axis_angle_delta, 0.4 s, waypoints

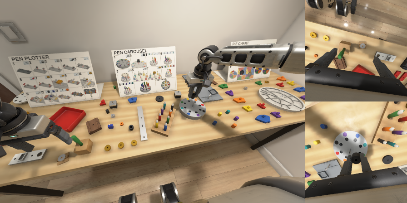R 475 -314 907, 0 0 -100, 9 100 0, 25. L 331 297 922, 0 0 -100, 0 100 0, 110. Base. Head -12 45. Camera 119 -17 1269, 69 -15 -71, -21 -98 0

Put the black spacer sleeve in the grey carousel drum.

right position: 0.5 -2.7 -2.0; rotation: -0.59 -0.35 -0.73 0.5; gripper: 0.0
left position: 0.0 0.0 0.0
base: 0.0 0.0 0.0
